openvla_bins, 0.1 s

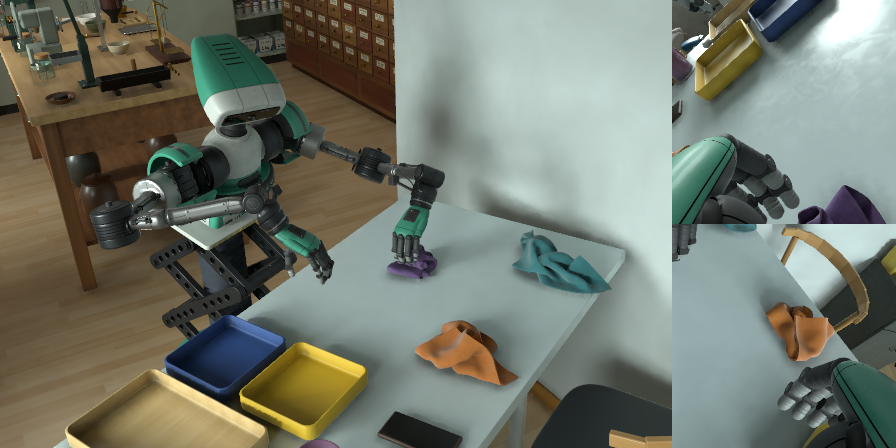R -65 114 1704, 6 88 47, 98 5 -21, 63, tips 15 8 124, 21 86 126, 4 86 125, -13 86 122, -27 89 109. L 186 85 1951, 6 88 47, 59 -41 70, 19, tips 15 -29 124, 22 -62 125, 4 -63 125, -13 -62 122, -28 -64 109. Base. Camera 1075, -6 -88 -47

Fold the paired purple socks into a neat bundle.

132 126 132 128 128 128 182 128 126 128 128 130 128 128 130 128 128 130 128 128 128 128 130 121 127 128 123 126 69 128 132 128 127 123 128 128 124 128 128 124 128 128 124 128 128 128 128
